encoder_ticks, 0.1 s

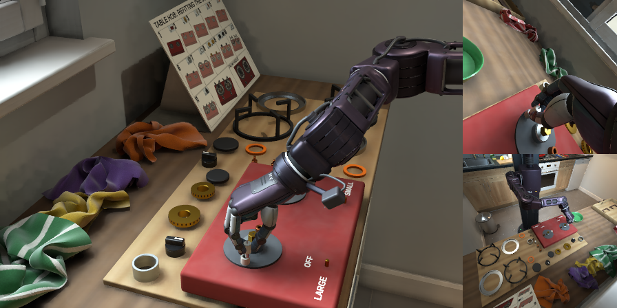R joints 84 -4 -94 87 46 -67 68, 480 221 96, 7 4 -100, 84 54 8, 3, tips 13 31 104, 20 48 105, 5 45 105, -9 36 47, -18 35 43. Torso joints 588. Base. Camera 201 756 586, 44 -76 -49, -87 -50 0
3005,2000,978,3042,2570,1286,2826,3,13,31,104,20,48,105,5,45,105,-9,36,47,-18,35,43,588,0,0,2048

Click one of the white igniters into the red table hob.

3004,1999,977,3041,2569,1287,2826,0,14,44,100,19,41,103,5,40,102,-9,36,47,-18,35,42,588,0,0,2048
